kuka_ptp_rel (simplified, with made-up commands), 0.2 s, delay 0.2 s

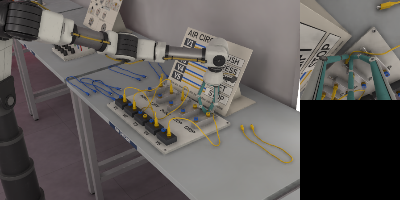R joints 58 23 84 48 127 91 -53, 518 -644 18, 0 15 -99, -95 30 4, 3, tips 0 -11 199, 5 3 198, -3 6 200. Torso joints 520. Base. Camera -910 -1111 902, 78 40 -48, 43 -90 -7

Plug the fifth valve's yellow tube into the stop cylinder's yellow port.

PTP_REL {A1 0.03, A2 1.36, A3 0.34, A4 -1.75, A5 -0.17, A6 -0.52, A7 0.11}
GRIP(0.0)
SET_thumb({thumb_x 0.0, thumb_y -1.8, thumb_z 0.7})
SET_index({index_x 2.4, index_y 1.1, index_z 0.4})
SET_middle({middle_x -1.9, middle_y 1.1, middle_z 1.0})
